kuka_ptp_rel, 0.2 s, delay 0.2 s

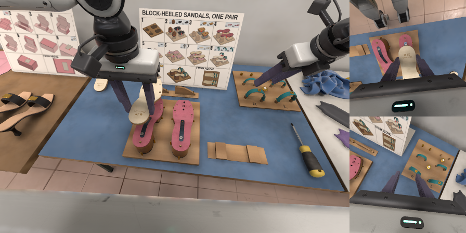R joints 53 52 -30 110 -115 101 22, 527 -298 151, 41 11 -90, 26 -97 0, 56. L joints 113 34 -99 114 109 -87 74, 379 115 160, 0 1 -100, 6 100 1, 57. Torso joints 355. Head 3 55. Camera 142 3 463, 57 3 -82, 5 -100 0

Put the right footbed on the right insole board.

R: PTP_REL {A1 0.05, A2 -0.03, A3 -0.01, A4 0.02, A5 0.00, A6 0.05, A7 0.03}
L: PTP_REL {A1 0.54, A2 -6.59, A3 0.28, A4 -1.64, A5 0.99, A6 1.74, A7 4.53}
L: GRIP(49.5)
